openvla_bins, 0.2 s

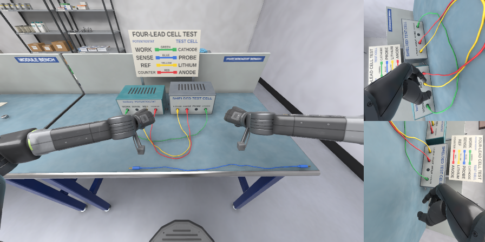R 266 5 615, 46 17 87, -75 -45 49, 14, tips 15 27 124, 15 68 126, 6 44 74, -10 40 66, -22 39 59. L -191 13 607, -45 14 88, -77 44 -46, 14, tips 15 -26 125, 15 -68 125, 7 -43 74, -10 -40 66, -21 -39 60. Base. Head 0 40. Camera 522, 0 -73 -68

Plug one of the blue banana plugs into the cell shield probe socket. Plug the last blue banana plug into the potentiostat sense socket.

150 138 118 129 140 139 37 128 128 128 128 128 128 128 128 128 128 128 128 128 128 128 127 138 117 128 115 116 37 128 128 128 128 128 128 128 128 128 128 128 128 128 128 128 128 128 128 128 128
